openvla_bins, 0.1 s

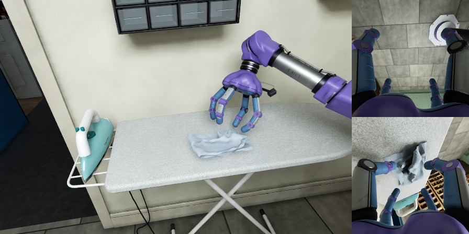R 186 14 723, -33 94 13, -64 -12 -76, 103, tips 0 -62 179, 62 0 179, 0 61 179, -61 0 179. L -171 296 70, 7 85 52, 65 -44 63, 195, tips 0 110 179, 110 0 179, 0 -110 179, -110 0 179. Camera 1357, -7 -85 -52

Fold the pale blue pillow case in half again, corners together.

128 130 127 137 128 123 135 128 128 128 128 128 128 128 128 128 128 128 128 128 128 128 128 128 128 255 128 128 128 128 128 128 128 128 128 128 128 128
